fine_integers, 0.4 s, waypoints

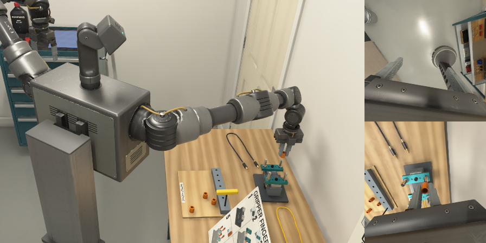R 614 -566 182, 0 0 -100, 56 -83 0, 18. L 346 531 445, 0 0 -100, 0 -100 0, 110. Base. Camera -740 -729 1201, 74 37 -57, 48 -87 6
61370,-56565,18167,-29983,-9221,23,1769,34646,53061,44451,31411,1,-10,11000,0,0,0

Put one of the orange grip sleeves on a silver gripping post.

61547,-56735,17658,-30040,-9239,46,0,34568,53013,44516,31410,-7,4,11000,6,-2,-2
